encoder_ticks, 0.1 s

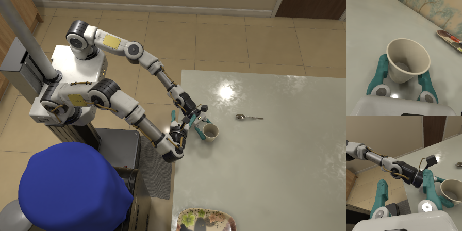R joints 9 55 -21 71 -95 -100 -128, 573 -190 174, 16 95 -27, 99 -17 0, 72. L joints -6 96 67 41 137 1 -31, 693 -195 43, 68 -66 -31, -69 -72 3, 60. Torso joints 861. Camera 566 -697 1087, -3 48 -87, 100 7 0
2153,2671,1809,2857,962,910,595,72,1985,3138,2814,2510,3603,2063,1698,60,861

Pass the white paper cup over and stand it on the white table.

2151,2671,1810,2857,963,912,595,72,1991,3126,2793,2526,3615,2073,1707,60,861
